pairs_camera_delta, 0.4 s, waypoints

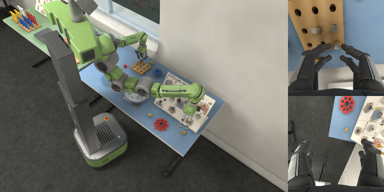R 268 133 1338, -4 63 78, 43 -69 58, 126, tips 18 -74 147, 18 74 147, -18 74 147, -18 -74 147. L -21 -363 2087, -4 62 78, -67 -59 44, 23, tips 18 20 147, 18 -19 146, -18 -19 146, -18 19 147. Base. Camera 1462, 4 -62 -78

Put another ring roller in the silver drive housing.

R: position x=+0 y=+0 z=+0 | L: position x=+0 y=+0 z=+0 rotation rx=+0.1 ry=+0.1 rz=-0.1 grip=-9 thumb thumb_x=+0 thumb_y=-5 thumb_z=+0 index index_x=+0 index_y=+4 index_z=+0 middle middle_x=+0 middle_y=+4 middle_z=+0 ring ring_x=+0 ring_y=-5 ring_z=+0 | base forward=+0 left=+0 turn_left=+0.0
